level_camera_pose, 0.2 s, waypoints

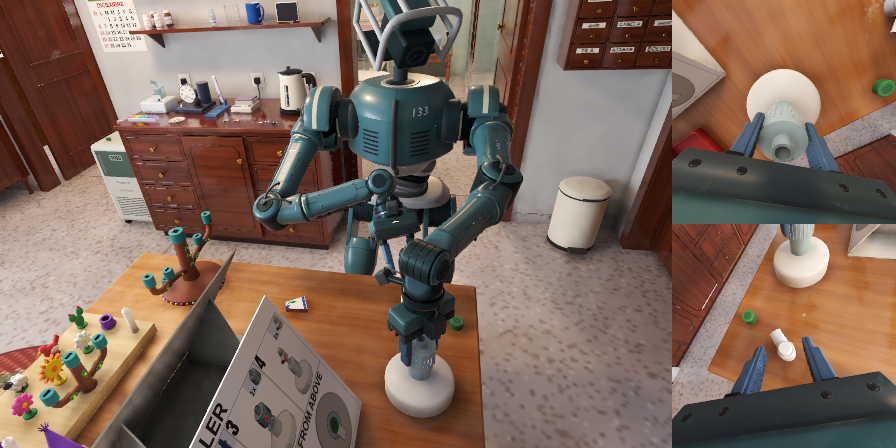R 114 622 739, 18 74 -65, -96 0 -27, 48. L 109 619 498, 0 100 0, 86 0 51, 51. Base. Camera 723, -4 55 83, 100 7 0
R529655435518574435404500473048 L527655375500600500586500551051 B500500500

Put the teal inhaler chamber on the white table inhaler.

R528655435518574435404500473048 L527656375500600500600500506042
